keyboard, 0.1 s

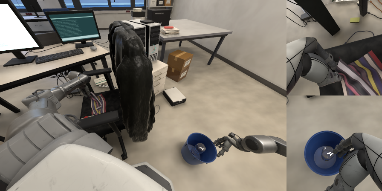R 489 700 187, -46 86 -23, 53 47 71, 91, tips 10 -3 134, 25 105 136, 7 105 136, -11 105 132. L -519 659 641, 26 91 -31, 59 -41 -70, 0, tips 17 -41 136, 25 -54 136, 6 -54 136, -11 -52 132. Camera 1177, 0 72 70, 100 0 0

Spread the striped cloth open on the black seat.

L> r4 w1 i1 e1 j1
